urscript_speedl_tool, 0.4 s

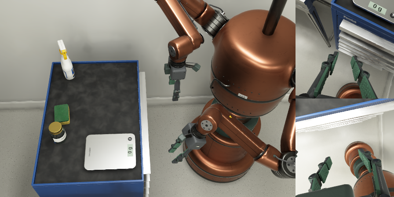R 144 1136 874, 0 100 0, -12 0 99, 83. L 147 1258 608, -43 90 -11, -24 0 97, 41. Camera 1369, 2 81 59, 100 -2 0

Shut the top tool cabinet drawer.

halt
